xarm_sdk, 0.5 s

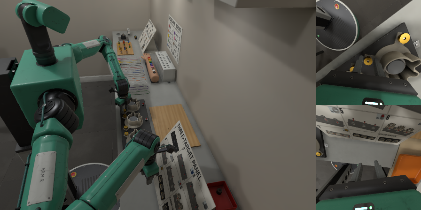R 339 -424 198, 0 0 -100, 15 -99 0, 36. L 377 215 19, 0 0 -100, 82 58 0, 32. Base. Camera 215 -825 900, 29 73 -62, 94 -34 3
right.set_servo_cartesian([338.8, -424.4, 197.9, -179.9, 0.2, 8.5])
right.set_gripper_position(281)
left.set_servo_cartesian([377.4, 214.9, 19.0, 180.0, -0.3, 125.3])
left.set_gripper_position(248)
base.move(0.0, 0.0, 0.0)

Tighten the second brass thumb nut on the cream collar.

right.set_servo_cartesian([339.0, -424.3, 197.7, -179.9, 0.1, 8.5])
left.set_servo_cartesian([377.3, 214.8, 19.5, 180.0, 0.0, 180.8])
base.move(-0.1, 0.0, 0.0)
